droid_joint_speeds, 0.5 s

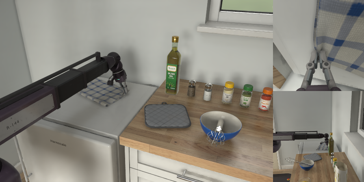R joints 4 157 155 -16 -83 0, 859 -115 20, 10 -29 -95, 7 96 -28, 3. Torso joints 556. Camera -261 -678 655, 82 36 -45, 40 -92 -1

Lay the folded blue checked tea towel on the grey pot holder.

[0.18, -0.071, -0.071, -0.04, -0.03, 0.48, 1.00, 0.001]
